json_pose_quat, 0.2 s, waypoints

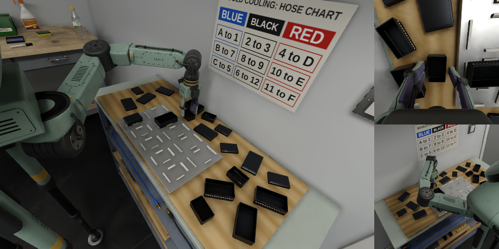R 732 37 895, 0 0 -100, -100 6 0, 54. Base. Camera 280 -469 1392, 51 57 -65, 78 -62 7
{"arm": {"position": [0.732, 0.037, 0.895], "rotation": [0.001, -0.685, 0.729, -0.002], "gripper": 0.054}, "base": [0.000, 0.000, 0.000]}

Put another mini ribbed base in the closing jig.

{"arm": {"position": [0.732, 0.037, 0.888], "rotation": [0.004, -0.679, 0.734, -0.002]}}
